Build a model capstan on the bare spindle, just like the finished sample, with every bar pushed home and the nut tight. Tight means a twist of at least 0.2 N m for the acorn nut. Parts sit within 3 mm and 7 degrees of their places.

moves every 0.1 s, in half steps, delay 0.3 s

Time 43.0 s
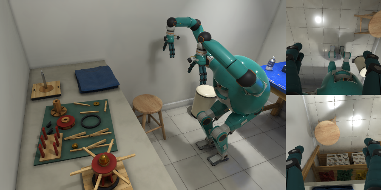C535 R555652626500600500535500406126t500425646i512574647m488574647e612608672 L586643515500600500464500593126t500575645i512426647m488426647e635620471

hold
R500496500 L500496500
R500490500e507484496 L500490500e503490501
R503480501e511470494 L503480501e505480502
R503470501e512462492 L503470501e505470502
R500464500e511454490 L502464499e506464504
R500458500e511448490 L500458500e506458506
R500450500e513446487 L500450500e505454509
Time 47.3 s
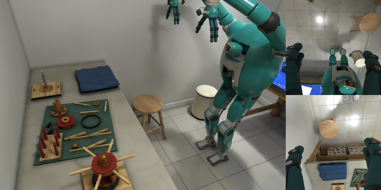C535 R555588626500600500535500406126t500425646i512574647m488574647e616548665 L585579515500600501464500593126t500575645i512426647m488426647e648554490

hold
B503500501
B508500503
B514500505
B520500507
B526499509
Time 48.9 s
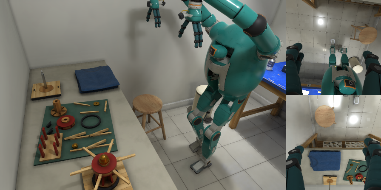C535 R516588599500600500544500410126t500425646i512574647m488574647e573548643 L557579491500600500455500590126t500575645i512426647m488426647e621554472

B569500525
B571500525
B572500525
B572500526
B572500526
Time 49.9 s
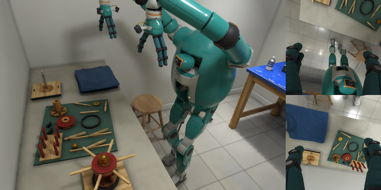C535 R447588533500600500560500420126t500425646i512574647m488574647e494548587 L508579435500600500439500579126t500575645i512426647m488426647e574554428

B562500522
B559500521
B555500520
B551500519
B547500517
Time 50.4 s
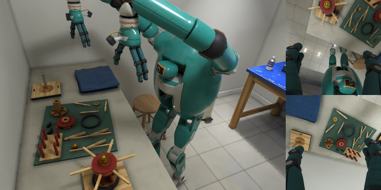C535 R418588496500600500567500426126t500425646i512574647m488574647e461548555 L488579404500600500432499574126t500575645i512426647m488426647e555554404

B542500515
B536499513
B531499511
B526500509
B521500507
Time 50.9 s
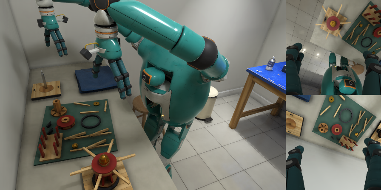C535 R399588467500600500572500431126t500425646i512574647m488574647e438548529 L475579380500600500427499569126t500575645i512426647m488426647e542554385

B514500505
B508500503
hold
hold
hold
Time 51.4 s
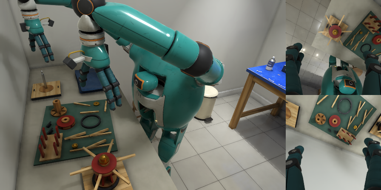C535 R391588453500600500574500433126t500425646i512574647m488574647e427548516 L469579368500600500425499566126t500575645i512426647m488426647e536554375

hold
hold
hold
hold
R481520542494494502500t500501500i500499500m500499500 L545518485e559492474
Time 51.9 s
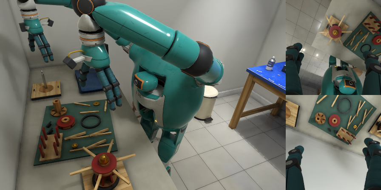C535 R391588453500600500574500433126t500425646i512574647m488574647e427548515 L470579368500600500425500566126t500575645i512426647m488426647e536554375

R461542583486486503500t500510500i500490500m500490500 L588538468e615482459
R456550600484484501500t500512500i500488500m500488500 L610544465e632488459
R455548598484484503500t500511500i500489500m500489500 L612540470e624504466
R452552595485484505500t500508499i500490499m500490499 L610540475
R452550595485484505500t500507500i500489500m500489500 L612534481
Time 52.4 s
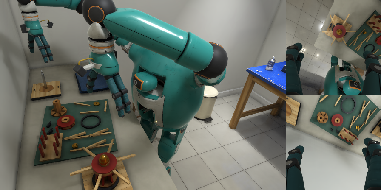C535 R386593461499600496578498437126t500427646i512571647m488571647e424552526 L478583365500600500425500566126t500575645i512426647m488426647e548552370

R453550596485484505500t500506500i500489500m500489500 L614532489
R454550596485484505500t500506500i500488500m500488500 L616530499
R454550596485484507500t500507500i500489500m500489500 L616530505
R454550596485486507500t500507500i500489500m500489500 L615530509
R453550596485486507500t500508500i500488500m500488500 L613528514
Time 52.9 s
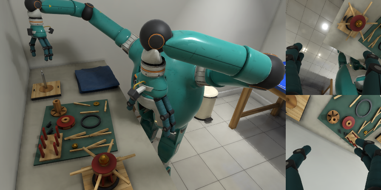C535 R373607487497598480587492451094t500442646i512553647m488553647e423567553 L510593359499600500425500566126t500575645i512426647m488426647e582557364

R453552596485486507500t500509500i500488500m500488500e517538538 L613526521
R454552594486486509500t500509500i500488500m500488500e515532531 L613528527
R454552594488484508500t500509500i500489500m500489500e508528518 L605526528
R455556591486486509500t500509500i500495500m500495500e503520509 L563516519
R458564586489488510500t500512500i500496500m500496500
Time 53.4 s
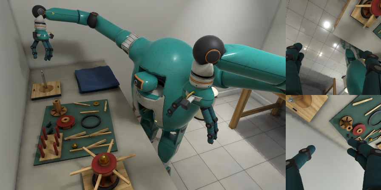C535 R360621513496594465593491465067t500453646i512537647m488537647e427582569 L541601362499600499425500566126t500575645i512426647m488426647e613565372

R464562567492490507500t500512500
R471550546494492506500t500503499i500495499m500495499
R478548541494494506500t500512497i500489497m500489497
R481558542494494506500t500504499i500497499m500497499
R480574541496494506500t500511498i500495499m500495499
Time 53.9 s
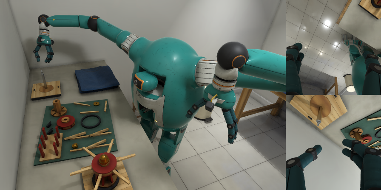C535 R349637537495588454597494478042t500468646i512527647m488527647e427587570 L556605367499600500425500566126t500575645i512426647m488426647e626570380

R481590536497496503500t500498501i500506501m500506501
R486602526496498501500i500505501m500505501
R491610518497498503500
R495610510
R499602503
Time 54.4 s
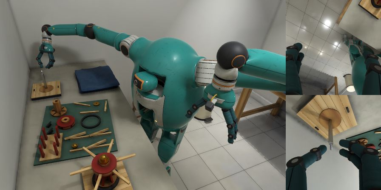C535 R343655548493585448599498484026t500477644i512521645m488521645e421600566 L556605367500600500425500566126t500575645i512426647m488426647e626569380

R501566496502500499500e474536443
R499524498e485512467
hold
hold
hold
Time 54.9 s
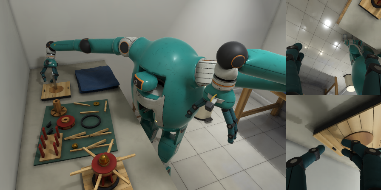C535 R343681549493584447599499485035t500473645i512525646m488525646e414617552 L556605366500600500425500566126t500575645i512426647m488426647e626569380

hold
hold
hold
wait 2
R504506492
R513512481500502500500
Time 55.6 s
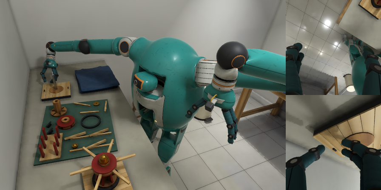C535 R342681549493585447599499485035t500473645i512525646m488525646e414617551 L556605366500600500425500566126t500575645i512426647m488426647e626569380

R519516476
R524516471500502500500
R526520466500502500500
R528520465500502500500
R529528461499502498500i500504502m500503501
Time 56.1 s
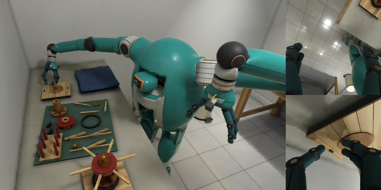C535 R346684545493585448599498484035t500473645i512525646m488525646e420618562 L556605367500600500425500566126t500575645i512426647m488426647e626569380

R526532447i500507503m500510503
R519534439499502498500i500511505m500516505
R509534446i500513506m500520505
R502534451i500515506m500522505
R500534462i500516507m500524505
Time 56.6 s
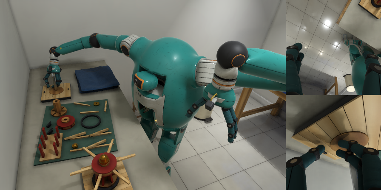C535 R351686538493585448599498483025t500473645i512518642m488513643e427614571 L556605367500600500425500566126t500575645i512426647m488426647e626569380

Ri500516507m500524504
Ri500516507m500524503
Ri500517507m500524502
Rt500504500i500506506m500505502
Ri500502505m500499501
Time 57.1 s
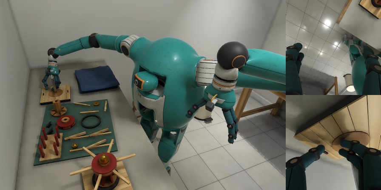C535 R351686533494585448599497483031t500473645i512522643m488519646e426614570 L556605367500600500425500566126t500575645i512426647m488426647e626569380

Rt500504500i500501504m500497500
Rt500504501i500501504m500497501
Rt500504500i500502504m500498501
R495534480501506504500t500504500i500502504m500499501
Rt500505500m500499502
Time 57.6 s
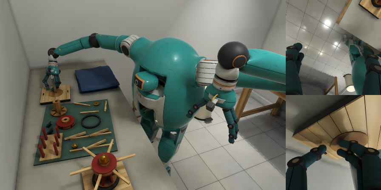C535 R352686532495585448599497484022t500477645i512518643m488514645e426614570 L556605367499600500425500566126t500575645i512426647m488426647e626569380

R494532483t500505500i500503505m500499502
Rt500505500m500499502
Rt500505500m500498501
Rt500505500i500509506m500499501
Rt500505500
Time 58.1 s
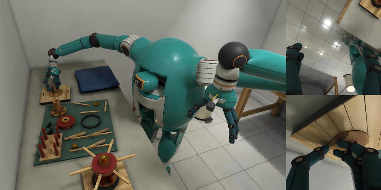C535 R352686531493586449598497482010t500483645i512516641m488506645e426614570 L556605367499600500425500566126t500575645i512426647m488426647e626569380

Rt500505500
Rt500505500
Rt500505500i500510506
Rt500504498i500507506m500497499
Rt500513493i500499504m500490495
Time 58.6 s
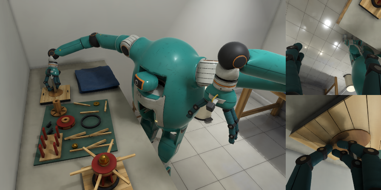C535 R352687531493586449598498482002t500490645i512515640m488503646e426613570 L556605366499600500425500566126t500575645i512426647m488426647e626569380

Rt500522486i500491501m500482490
Rt500524485i500489500m500480489
Rt500519489i500492502m500485492
Ri500494502
Rt500514491i500494502m500486492
Rt500515490i500493501
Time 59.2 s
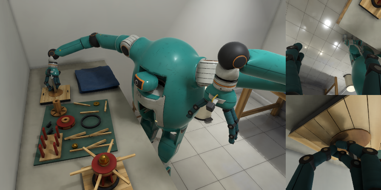C535 R352687530493586449598497482000t500502641i512512639m488499644e426613571 L556605366499600500425500566126t500575645i512426647m488426647e626569380

Rm500485491
Rt500516489i500492501m500484491
hold
Rt500517488i500491500m500483490
R497528499t500518488i500491500
R502528499t500518487i500491500
R507526502m500483490
R511526502i500492500
R518526502t500518487m500486491
R525526506
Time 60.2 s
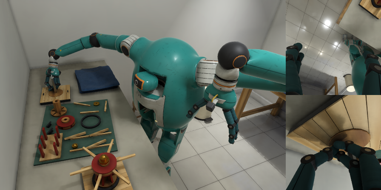C535 R353687530492585448598498482000t500503640i512508639m488496643e427613571 L556605366499600500425500566126t500575645i512426647m488426647e626569380

R535526509i500494501m500490493
R541524509
R545524508
R544524506t500518488m500494496
R542522507
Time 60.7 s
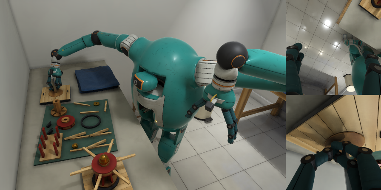C535 R356687531491585448598499481000t500504640i512503637m488489640e429611575 L556605366500600500425500566126t500575645i512426647m488426647e626569380

R541522507
R539520508m500493495
R541520507i500501504
R539518508t500504499i500508508m500500499
R535518511i500509508
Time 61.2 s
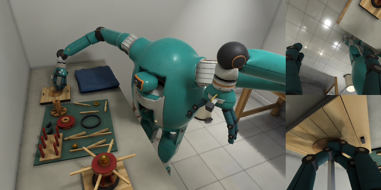C535 R365688532490585448598500481000t500508638i512496635m488490640e435606580 L556605366500600500425500566126t500575645i512426647m488426647e626569380

R534518512t500501500i500511508m500500499
R520516508t500503498i500508506m500497499
Rt500504497i500507506m500496498
hold
Rt500502499i500510507m500499499
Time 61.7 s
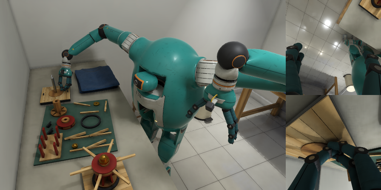C535 R372688533491585448598500481000t500508639i512497636m488493641e440603584 L556605366500600500425500566126t500575645i512426647m488426647e626570380

Rt500501500
hold
Rt500502499
hold
hold
Rt500502499
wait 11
Rt500503498
hold
hold
hold
Rm500498499
hold
Rt500502499
Rm500499499
Rt500501499
hold
Rt500502499
hold
hold
hold
hold
R505498509
R503480508
R495468504
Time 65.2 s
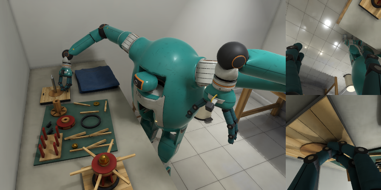C535 R373688533491585448598499481000t500507639i512497636m488493642e440603584 L556605366500600500425500566126t500575645i512426647m488426647e626569380

R492462503t500499500i500507504m500499500
R496476501m500499500
Rt500499501i500508504m500500499
Rt500497501i500509504m500502500
hold
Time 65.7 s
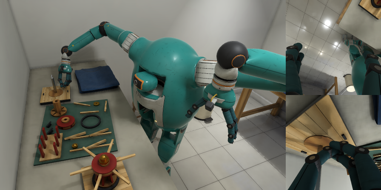C535 R372681534492585449598498481000t500508639i512500640m488494642e441599585 L556605366500600500425500566126t500575645i512426647m488426647e626570380

Rt500501499i500506503m500498499
Rt500502498i500505502m500497498
R501502502i500505503
Rt500501499m500498499
R501502502t500503498i500504503m500497498
hold
Rt500501499i500505503m500498499
Ri500506503
hold
Rt500500499m500499499
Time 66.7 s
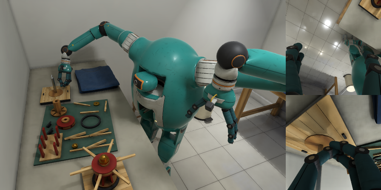C535 R372681534492585448598498481000t500508639i512500639m488494642e441598585 L556605366500600500425500566126t500575645i512426647m488426647e626569380

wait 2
Rt500501499m500498499
R494498502500492500500t500499500m500500499e489496491
R480492503502476499500t500490503i500513505m500510502e468498475
R465486503504464501500t500475506i500522507m500522504e452514464
R459482503503458501500t500465508i500525507m500527505e447524457
R462490507502462499500t500470508e448530454
R468502507500468500500t500473507i500523507e455534456 Le499502498
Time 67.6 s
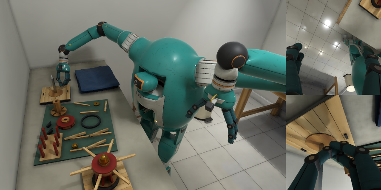C535 R370680535498586449600498493000t500507639i512500639m488495641e438598583 L556605366500600500425500566126t500575645i512426647m488426647e626570380

R474508505498472501500t500486501m500515502
R476512504498474501500t500494499
R473512503498474501500
R473514503498474501500
R478512499500478500500
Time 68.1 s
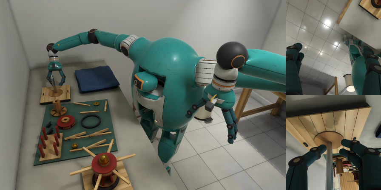C535 R361680537515586450597498525031t500475646i512525647m488522646e425607571 L556605366500600500425500566126t500575645i512426647m488426647e626570380

R490506497500488500500m500501500
R497500499
hold
hold
hold
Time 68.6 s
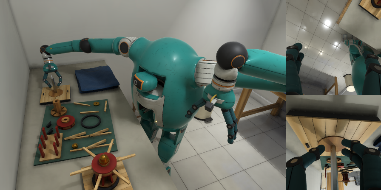C535 R357682537524585452590499543035t500473645i512525647m488526647e415617555 L555605366500600500425500566126t500575645i512426647m488426647e626570380

hold
R497500499
hold
R499500498
hold
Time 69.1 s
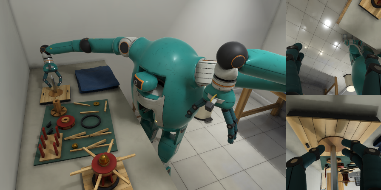C535 R356682537523585453591499542035t500473645i512525647m488526647e415617555 L556605366500600500425500566126t500575645i512426647m488426647e626570380

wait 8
R509506482499502498500
R516508465499504498500
R518506460
R515500463
R509500478
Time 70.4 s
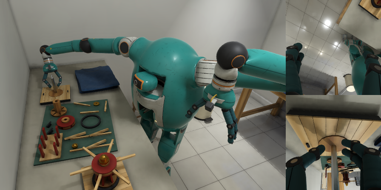C535 R357682535523585452591499542035t500473645i512525647m488526647e416617556 L556605366500600500425500566126t500575645i512426647m488426647e626570380

hold
hold
hold
Rt500505500i500495500m500495500
hold
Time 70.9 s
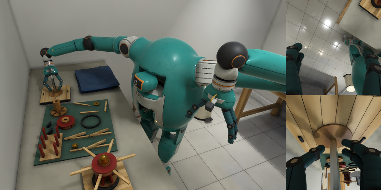C535 R360683528523585452591498541035t500473645i512525647m488526647e419615561 L556605366500600500425500566126t500575645i512426647m488426647e626570380

Ri500495500m500495500
Rt500505500i500495500m500495500
Rt500504500i500495500m500495500
Rt500504500i500495500m500495500
Rt500504500i500495500m500495500
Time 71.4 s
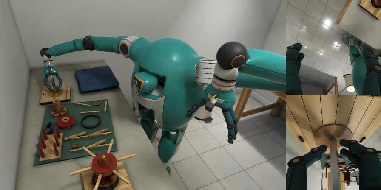C535 R360683528523585452591498541027t500478645i512521647m488522647e419615561 L556605366500600500425500566126t500575645i512426647m488426647e626570380

Rt500504500i500495500m500495500
Rt500504500i500495500m500495500
Rt500504500i500495500m500495500
Rt500504500i500494500m500495500
Rt500499500i500494500m500500499
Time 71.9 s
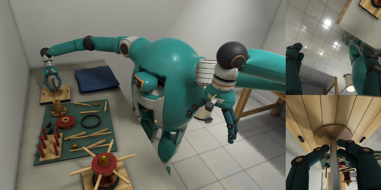C535 R360683528523585452591498541014t500483645i512515647m488515647e419615561 L556605366500600500425500566126t500575645i512426647m488426647e626570380

Ri500494500
Rt500506498i500496498m500494498
Rt500519492i500489494m500484494
Rt500524488i500484491m500480492
Rt500522489
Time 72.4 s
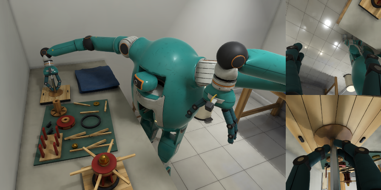C535 R360683528523585452591498541009t500485646i512508647m488514647e419615561 L556605366500600500425500566126t500575645i512426647m488426647e626570380

R504498499t500522488i500482490m500480491
R507498502t500524487i500480489m500478490
R511498502499500498500t500527484i500478487m500476488
R516498505t500529483
R522498507
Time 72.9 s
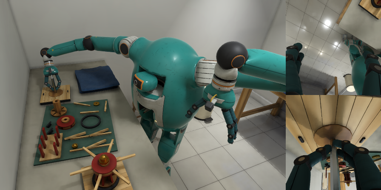C535 R360683528523585452591498540004t500488645i512507646m488511646e419615561 L555605366500600500425500566126t500575645i512426647m488426647e626570380

R527500512i500480489
R532500514t500527484i500492496m500474487
R533500516
R528500514
R520500510
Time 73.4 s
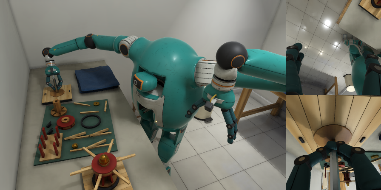C535 R363683529523585452592498540000t500489644i512494640m488511647e422613565 L555605366500600500425500566126t500575645i512426647m488426647e626570380

hold
hold
Rm500474485
Rt500514494i500496498m500486494
Rt500499500i500499500m500499500
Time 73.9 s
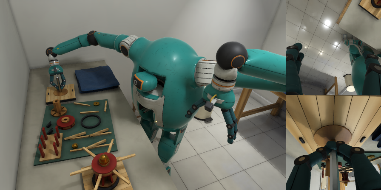C535 R367683531523584452592498540000t500489644i512494640m488511647e425610570 L555605366500600500425500566126t500575645i512426647m488426647e626570380

Rt500498500i500502500m500501500
Rt500498500i500503500m500503500
R503500501t500498499i500505500m500504499
Rt500494500i500515503m500509500
Rt500485500i500525505m500513499
Rt500482500i500524505
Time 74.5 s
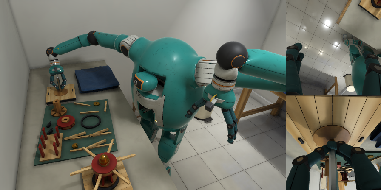C535 R368683532523584452592498540003t500485645i512496640m488513648e425610570 L556605366500600500425500566126t500575645i512426647m488426647e626570380

Rt500491500i500518503
Rt500500501i500510502m500503500
R500480500t500504500
R500442500i500503501
R500412500
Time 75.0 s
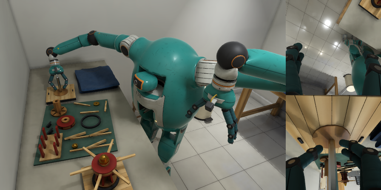C535 R368683531524584452591498540038t500469645i512522646m488526647e425610570 L556605366500600500425500566126t500575645i512426647m488426647e626570380

R500400500
R503400501
R502400499
R501424497
R500466500
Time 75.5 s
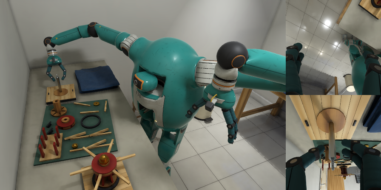C535 R368663532523585452592498540036t500473645i512525647m488526647e426597571 L556605366500600500425500566126t500575645i512426647m488426647e626570380

R501492502
R500500500
hold
Re501510504
Re503526509
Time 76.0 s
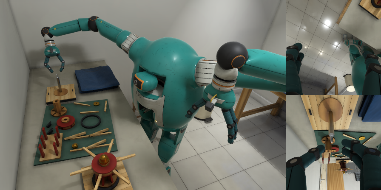C535 R368650532523584452591498540036t500473645i512526647m488526647e427588571 L556605366500600500425500566126t500575645i512426647m488426647e626570380

Re504536511
Re503538509
Re503540508
Re499542504
R500496494501494504500t500503500i500496500m500496500e501538502
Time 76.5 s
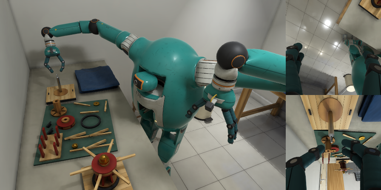C535 R368650531523584452591498540036t500473645i512526647m488526647e428592573 L556605366500600500425500566126t500575645i512426647m488426647e626570380

R504486461501468521500t500510500i500495500m500495500e497518497
R510476425499438540500i500495500m500495500
R514480404500422549500t500504500i500495500m500495500
R513490401502418548500t500503500i500495500m500495500
R511496401502416544500t500499500i500498500m500498500
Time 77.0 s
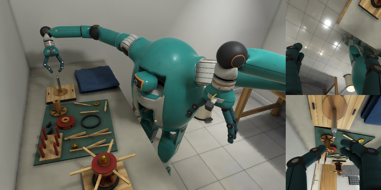C535 R369648526522587456583507555028t500478645i512522647m488523647e428601574 L556605367500600500425500566126t500575645i512426647m488426647e626569380

R511498403503416541500t500507498i500496498m500496498
R511498408506420536500t500501500i500498500m500497500
R512500416506426530500t500506498i500495498m500494498e467506454
R509500421505428526500t500510496i500490497m500490497e464532451
R510502418508426525500t500498501i500501501m500501501e460542438
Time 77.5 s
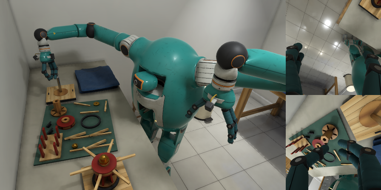C535 R372647499512595472510527596016t500484644i512517646m488517646e422596566 L556605366500600500425500566126t500575645i512426647m488426647e626569380

R509502415510424524500t500501500i500499500m500499500e461542429
R511510408512418523500t500493503i500505502m500505502e460544414
R512526405513414521500
R512548405517414518500
R511568414516420516500
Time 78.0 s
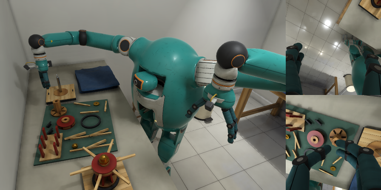C535 R375647477504599486439513578009t500487644i512513646m488513646e411603550 L556605367500600500425500566126t500575645i512426647m488426647e626569380

R507590434512440511500
R505606458508460506500
R504614480503480503500
R502606493501492502500
R499562498
